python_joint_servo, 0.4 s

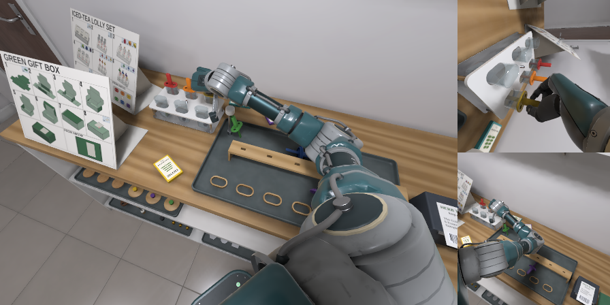R joints 36 49 -32 95 25 -54 -23, 670 -340 1006, 46 -58 -67, 78 62 0, 4, tips 15 33 124, 16 60 126, 7 45 63, -10 43 56, -22 41 51. Torso joints 768. Base. Head -34 54. Camera 113 -46 1479, 48 -33 -82, -57 -82 0
arm.servo_j([0.631, 0.850, -0.561, 1.653, 0.445, -0.944, -0.404])
arm.gripper.move(0.004)
arm.move_thumb(0.015, 0.033, 0.124)
arm.move_index(0.016, 0.060, 0.126)
arm.move_middle(0.007, 0.045, 0.063)
arm.move_ring(-0.010, 0.043, 0.056)
arm.move_little(-0.022, 0.041, 0.051)
torso.move(0.768)
base.move(0.000, 0.000, 0.000)
head.move(-0.601, 0.950)

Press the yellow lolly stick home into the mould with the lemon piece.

arm.servo_j([0.637, 0.851, -0.561, 1.659, 0.450, -0.955, -0.405])
arm.gripper.move(0.000)
arm.move_thumb(0.018, 0.042, 0.121)
arm.move_index(0.017, 0.050, 0.123)
arm.move_middle(0.006, 0.045, 0.063)
arm.move_ring(-0.011, 0.042, 0.056)
